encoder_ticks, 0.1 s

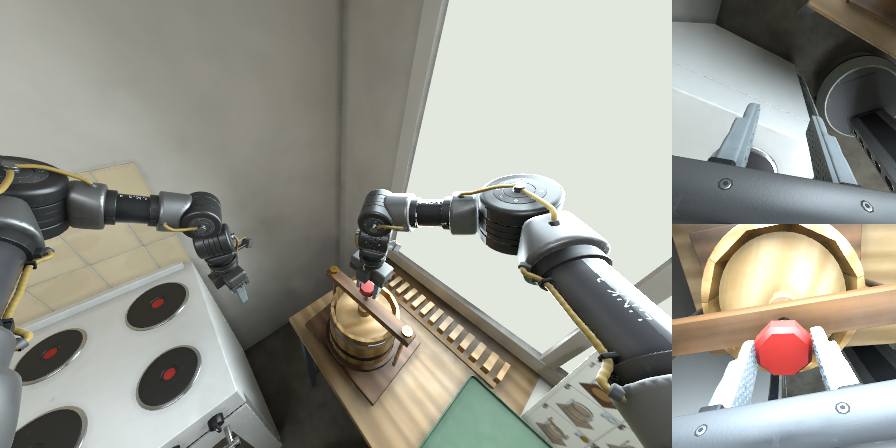R joints 94 3 -112 79 -70 8 25, 551 -48 293, 0 0 -100, -62 -79 0, 49. L joints 103 41 -126 105 -61 3 -62, 500 331 293, 0 0 -100, -56 -83 0, 44. Torso joints 932. Base. Camera 136 9 861, 78 7 -62, 9 -100 0
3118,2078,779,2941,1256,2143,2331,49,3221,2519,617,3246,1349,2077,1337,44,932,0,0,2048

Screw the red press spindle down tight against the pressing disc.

3105,2077,782,2932,1253,2132,2669,39,3211,2516,615,3240,1356,2071,1334,44,939,0,0,2048
